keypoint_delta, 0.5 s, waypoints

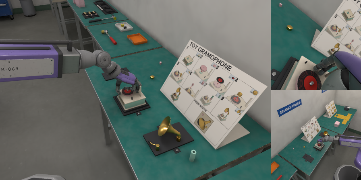R -39 618 776, 0 100 -1, 97 0 25, 70, tips 15 5 123, 24 91 123, 6 90 123, -8 31 78, -18 32 70. Base. Camera 692, 0 62 79, 100 1 0

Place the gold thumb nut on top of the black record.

R500474506506504498511497511t499500500i500499500m500501500r500500500l500500501 B500500500
